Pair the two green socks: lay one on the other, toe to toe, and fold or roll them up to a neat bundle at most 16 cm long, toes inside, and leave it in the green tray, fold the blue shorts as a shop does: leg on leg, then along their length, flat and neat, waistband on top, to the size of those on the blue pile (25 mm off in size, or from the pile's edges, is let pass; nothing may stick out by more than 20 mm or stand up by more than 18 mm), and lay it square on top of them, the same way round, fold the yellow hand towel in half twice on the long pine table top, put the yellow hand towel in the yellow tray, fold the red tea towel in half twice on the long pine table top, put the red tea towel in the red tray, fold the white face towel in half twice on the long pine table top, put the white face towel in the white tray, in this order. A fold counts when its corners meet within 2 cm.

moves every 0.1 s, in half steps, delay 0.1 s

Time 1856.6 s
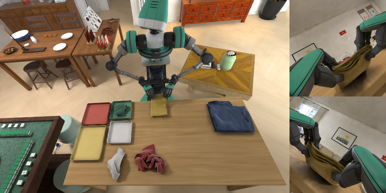C552 R498756452538562432526422443007t515531624i516554626m503553626r487548622l472549609e399715526 L522756452460562433527578556007t516465626i521443627m503445627r487452622l472451609e622705514

R500444470511500500500 L501444468511500500500
R497440465513502500500 L502442465511500500500
R497440463513500500500 L503442463511500500500
R497442463511500500500e492470467 L501442461513500500500e508464482
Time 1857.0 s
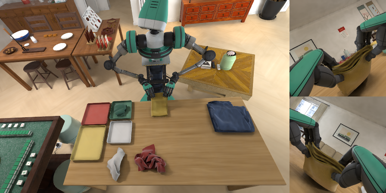C552 R498745446538567437525427437007t515531624i516553626m503552626r487548622l472549609e396711522 L522745446460567438527574562007t515465626i521443627m503445627r487452622l472451609e625699513

R497444463511500500500e493470464 L501444461513500500500e507464478
R497446463511502500500e496470465 L501444461511500500500
R498448460511502500500 L501446461510500498500
R499446458511500500500i503482493 L502446459510500498500
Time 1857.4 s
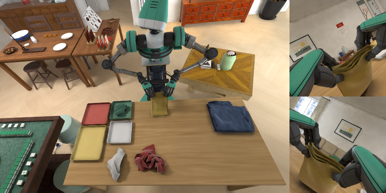C552 R498734438538573443525432431007t515531624i516553626m503552625r487547622l472549609e395705515 L522734438460572444527568568007t515466626i521443627m503445627r487452622l472451609e626693509

R498448456511500500500 L504450458511500500500
R498448456508500499500 L503450456509498501500
R499448458508500499500t502526491 L501450457508498499500
R498450460509500501500t501526491 L500450460508500499500
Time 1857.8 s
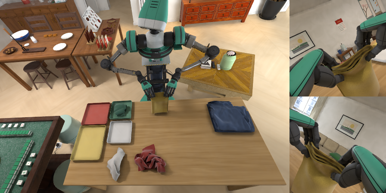C552 R498724429538576448525437426007t516531624i519553626m503552625r487547621l472549609e396699508 L522724429460576449527563573007t515466626i521443627m503445627r487452622l472451609e625687505

R497448465509500501500 L500448466508500499500
R498448471506500500500m501493497 L500448470506500500500
R497448475506500500500 L501448474506500500500
R499448479e502468476 L502448478506500500500e497464486
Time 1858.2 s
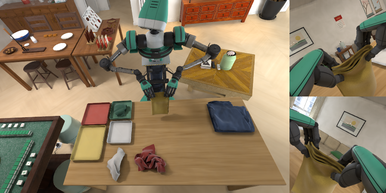C552 R498714422538579453525442423007t516531625i519553626m503552625r487547621l472549609e396694502 L522714422460579454528558576007t515466626i521443627m503445627r487452622l472451609e624681500

R499448479504500500500e502468478 L503448480504500500500e498464488
R499448481504502500500m501492497e506472481 L502450482504500500500e497468491
R499450485e504474483 L501454487
R498458490502500499500 L501460491502500499500
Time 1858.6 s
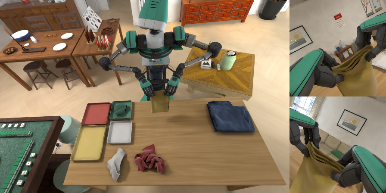C552 R498703418538581456525445420006t516531625i519553626m503551626r487547621l472549609e397688497 L522703418460581457528555579007t515466626i521443627m503445627r487452622l472451609e624674498

R498472494i500482492 L502472493
R498478494t501527490 L502478495
R499488498 L501490497
R500494500 L502496499
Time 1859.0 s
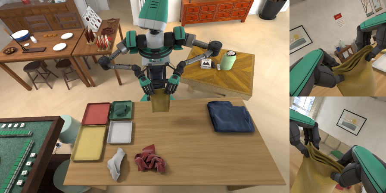C552 R498697416538581457525446420006t517531625i521553626m503551626r487546621l472549609e398684495 L522697416460581458528554579007t515466626i521443627m503445627r487452622l472451609e623671497

L502498499
hold
hold
hold
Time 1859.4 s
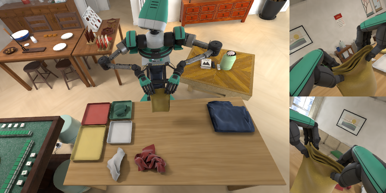C552 R498696416538581456525445420006t517531625i521553626m503551626r487546621l472549609e398684495 L522696416460581458528555579007t515466626i521443627m503445627r487452622l472451609e623671497

hold
hold
hold
hold
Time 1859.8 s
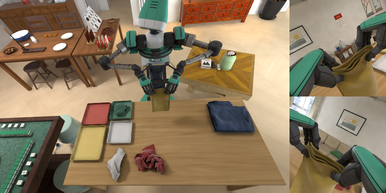C552 R498696416538581456525445420006t517531625i521553626m503551626r487546621l472549609e398684495 L522696416460581458528555579007t515466626i521443627m503445627r487452622l472451609e623671497

hold
hold
hold
hold
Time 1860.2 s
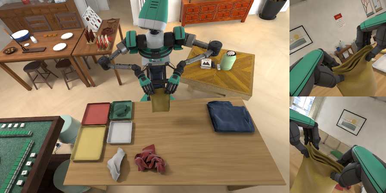C552 R498696416538581456525445420006t517531625i521553626m503551626r487546621l472549609e398684495 L522697416460581458528555579007t515466626i521443627m503445627r487452622l472451609e623671497

hold
hold
hold
hold
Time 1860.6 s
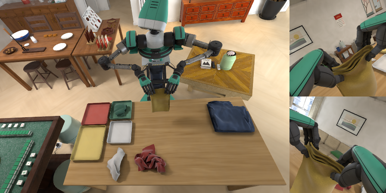C552 R498696416538581456525445420006t517531625i521553626m503551626r487546621l472549609e398684495 L522697416460581458528555579007t515466626i521443627m503445627r487452622l472451609e623671497

hold
hold
hold
hold
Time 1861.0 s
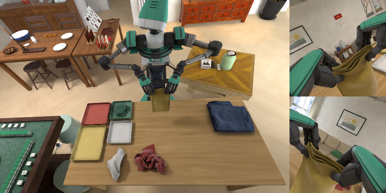C552 R498696416538581456525445420006t517531625i521553626m503551626r487546621l472549609e398684495 L522697416460581458528555579007t515466626i521443627m503445627r487452622l472451609e623671497

hold
hold
hold
hold
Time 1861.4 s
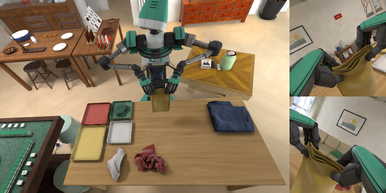C552 R498696416538581456525445420006t517531625i521553626m503551626r487546621l472549609e398684495 L522697416460581458528555579007t515466626i521443627m503445627r487452622l472451609e623671497

hold
hold
hold
hold
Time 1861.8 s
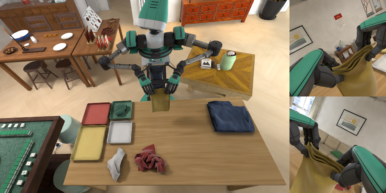C552 R498696416538581456525445420006t517531625i521553626m503551626r487546621l472549609e398684495 L522697416460581458528555579007t515466626i521443627m503445627r487452622l472451609e623671497

hold
hold
hold
hold
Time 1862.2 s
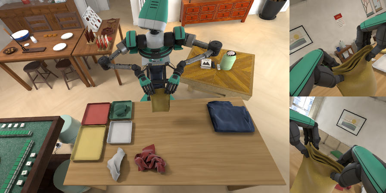C552 R498696416538581456525445420006t517531625i521553626m503551626r487546621l472549609e398684495 L522697416460581458528555579007t515466626i521443627m503445627r487452622l472451609e623671497

B500496500
B502488500
B505479500
R489500498502500499500 Lt502476492i499515495m501509496 B507470500
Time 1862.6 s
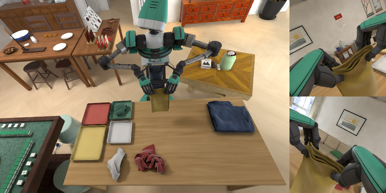C552 R496696416538582456525445420006t517531625i521553626m503551626r487546621l472549609e396684495 L520696416460581458527555579007t515466626i521443627m503445627r487452622l472451609e621671496

Lt501483495i500512496m501508497 B509462500
Lt501480494i500513496 B511454500
Lt501477492i500514495m501509496 B512447500
Lt501478493 B513442501
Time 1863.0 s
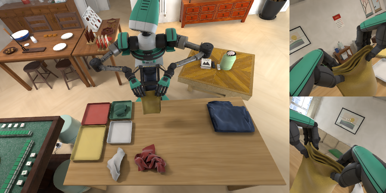C552 R477696411538582457525446420006t517531625i521553626m503551626r487546621l472549609e380684491 L502697411460581458528555579008t516467626i522444627m504445628r487452622l472451609e605671493

Lt500481494i498512496m500508496 B515437501
B516434500
R497500499 B516432500
Lt501479493i499513495m501509496 B516431500
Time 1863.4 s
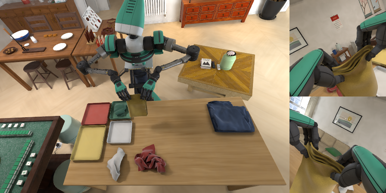C552 R450696405538582457525446420006t517531625i521553626m503551626r487546621l472549609e354684485 L475697405460581458528555579008t515467626i521444627m503445627r487452622l472451609e579671487

Lt501476492i499514495 B516431500
Lt502474491i499515494m501510495 B515433500
Lt501476492i499515495m501509496 B515436501
Lt502474491m501510495 B514441501
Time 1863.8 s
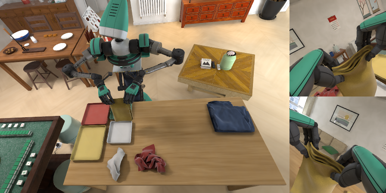C552 R421696399538582457525446420006t517531625i521553626m503551626r487546621l472549609e325684479 L445697399460582458528554579007t515467626i521444627m504446627r487452622l472451609e550671481

Lt502472490i499516494 B512447500
Lt501478493i498513495m500509496 B511453500
Lt501476492i498513495 B509461500
Lt501478493 B507469500
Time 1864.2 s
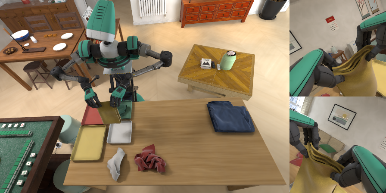C552 R399696394539582457525446420006t517531625i521553626m503551626r487546621l472549609e301684473 L424697394461582458527554579007t516467626i522444627m504446627r487452622l472451609e527671475

Lt501480494i499512496m501508496 B505478500
Lt501478493i499513495 B503487500
Lt502474491i499515494m501510495
Lt502472490i498517494m501510495 B500499500
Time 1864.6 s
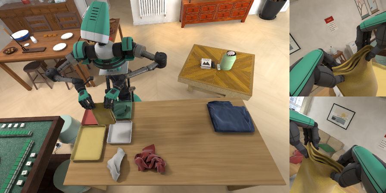C552 R391696392539582457525446420006t517531625i521553626m503551626r487546621l472549609e291684471 L415697392461582458528554579008t516467626i522444627m503446627r487452622l472451609e517671473

Li498516494 B501499500
Lt501480494i498512496m501508496 B501498500
Lt501481494 B501497500
B501496500
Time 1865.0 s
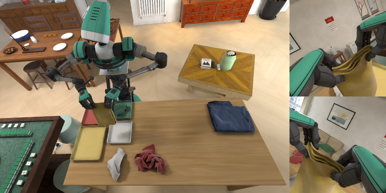C552 R391696392538582457525446420006t517531625i521553626m503551626r487546621l472549609e291684471 L415697392460581458527555579007t516467626i521444627m503446627r487452622l472451609e516671473

B501495500
Lt501479493 B501494500
B501493500
Lt501481494 B502493500
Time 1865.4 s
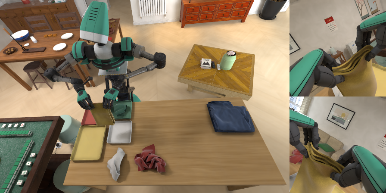C552 R389696391538582457525446420006t517531625i521553626m503551626r487546621l472549609e289684470 L413697391460581458527555579008t515467626i521444627m503446627r487453622l472451609e514671473

B502492500
Lt501480494 B502491500
Lt501477493i499513495 B502491500
Lt501480494i499512496 B502490500
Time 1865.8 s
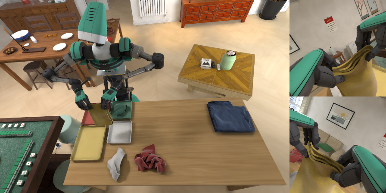C552 R385696390538582457525446420006t517531625i521553626m503551626r487546621l472549609e285684470 L409697390460581458527554579008t515467626i521444627m503446627r487453622l472451609e511671472

Lt501478493i499513495 B502490500
Lt501481494i499512496 B503490500
B503490500
B502489501
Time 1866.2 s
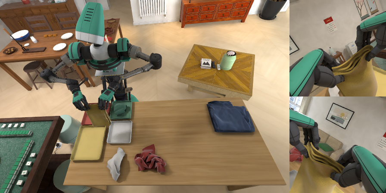C552 R381696390538582457525446420006t517531625i521553626m503551626r487546621l472549609e281684469 L405696390460581458528555579008t516467626i522444627m503446627r487453622l472451609e506671471

B502489500
B503489500
B503489500
B502490500
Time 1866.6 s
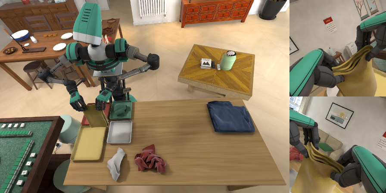C552 R376696389538582457525446420006t517531625i521553626m503551626r487546621l472549609e276684468 L400696389460581458527555579008t516467626i522444627m503446627r487453622l472451609e502671470

B502490500
B502490500
B502490500
B502491500
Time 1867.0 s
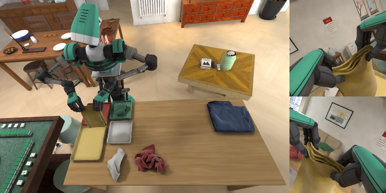C552 R372696388538582457525446420006t517531625i521553626m503551626r487546621l472549609e272684467 L396697388460581458527554579008t516467626i522444627m503446627r487453622l472451609e497671469

B502492500
B502493500
B502493500
B502494500
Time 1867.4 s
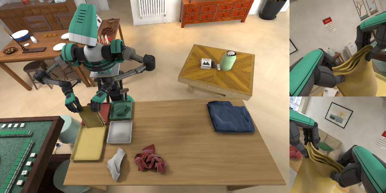C552 R368696387538582457525446420006t517531625i521553626m503551626r487546621l472549609e269684466 L393697387460581458527554579008t516467626i522444627m503446627r487453622l472451609e494671468

B501495500
B501495500
B501496500
B501497500
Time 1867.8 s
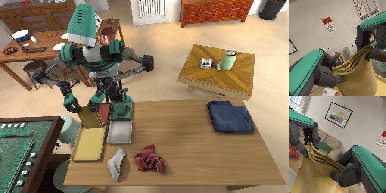C552 R366696386538582457525446420006t517531625i521553626m503551626r487546621l472549609e266684465 L390697386460581458527555579008t516467626i522444627m503446627r487453622l472451609e491671468

hold
hold
hold
hold
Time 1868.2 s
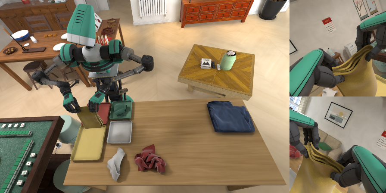C552 R365696386538582457525446420006t517531625i521553626m503551626r487546621l472549609e265684465 L390697386460581458527554579008t516467626i522444627m503446627r487453622l472451609e491671467

hold
hold
hold
hold
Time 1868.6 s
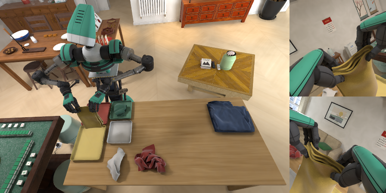C552 R365696386538582457525446420006t517531625i521553626m503551626r487546621l472549609e265684465 L390697386460581458527554579008t516467626i522444627m503446627r487453622l472451609e491671467

hold
hold
hold
hold
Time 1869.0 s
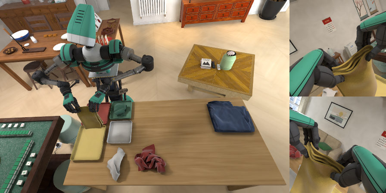C552 R366696386538582457525446420006t517531625i521553626m503551626r487546621l472549609e265684465 L390697386460581458527554579008t516467626i522444627m503446627r487453622l472451609e491671467

hold
hold
hold
hold
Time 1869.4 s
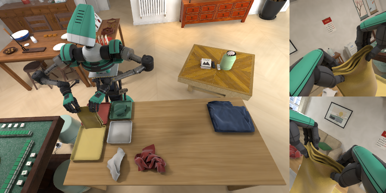C552 R366696386538582457525446420006t517531625i521553626m503551626r487546621l472549609e265684465 L390697386460581458527554579008t516467626i522444627m503446627r487453622l472451609e491671467

hold
hold
hold
hold
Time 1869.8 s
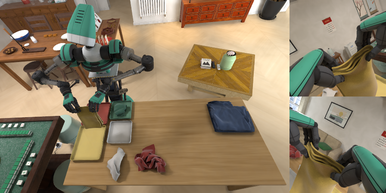C552 R366696386538582457525446420006t517531625i521553626m503551626r487546621l472549609e265684465 L390697386460581458527554579008t516467626i522444627m503446627r487453622l472451609e491671467

hold
R496500495 L496500495
R491500488 L491500488
R485500476 L485500476
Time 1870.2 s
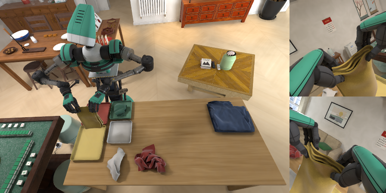C552 R365696385538582457525446420006t517531625i521553626m503551626r487546621l472549609e265684465 L389697385460581458527554579008t516467626i522444627m503446627r487453622l472451609e490671467

R478502463 L479502465
R472506453 L472506455
R470508447i498482493 L470508447t501479493i499513495
R469510445 L469510445t501476492i499514495m501509496
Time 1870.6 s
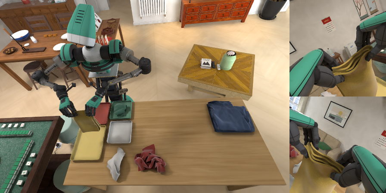C552 R360698377538582457525446420006t517531625i521553626m503551626r487546621l472549609e265683465 L384698377460582458528554579008t516467626i522444627m503446627r487453622l472451609e485672461

R472512447 L472512447t501474491i498515494
R474516448 L476514447t502472490i498517494m501510495e462502467
R476518447 L479516448t502470489e463502469
R479518448e513494484 L482518447t503469488i499519493m502511495e462506473
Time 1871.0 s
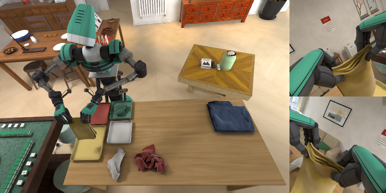C552 R354701366538582457525446420006t516530625i519552626m503551626r488546621l472549609e267683463 L379701366460582458528554579007t515467626i521444627m503446627r487453622l472451609e477673453

R482520447 L484522446i498518493e463510475
R484524446 L486524445t502469488e461510476
R484534446 L486534445e459514477
R484534446 L489534447
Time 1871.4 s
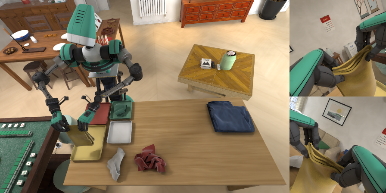C552 R351706354539582457525446420006t516530625i519552626m503551626r488546621l472549609e270683459 L375706354460582458528554579007t516467626i521444627m504446627r487452622l472451609e469675447

R488538451 L492538450
R492538460 L495538459
R493538470 L498538471
R497536482 L499536481
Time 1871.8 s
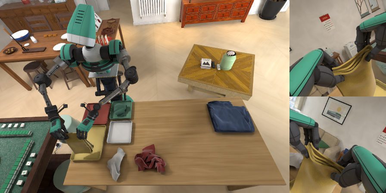C552 R348714344539582457525446420006t516530625i519552626m503551626r488546621l472549609e276683455 L373714344460582458528554579007t516467626i521444627m504446627r487452622l472451609e460678443

R498536490 L502536489
R500536494 L504536492
R500538496 L502536495
R499534496 L503534497
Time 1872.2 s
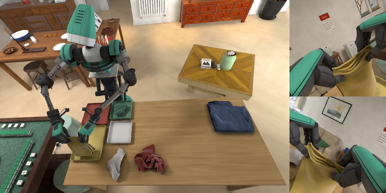C552 R348722342538582457525446420006t516530625i519552626m503551626r488546621l472549609e279686453 L373722342460582458528554579007t516467626i521444627m504446627r487452622l472451609e456683442

R498532501 L502532499
R499528509 L503528507
R498526518498500501500 L503528518498500501500
R500524530496500500500 L503524531496500500500
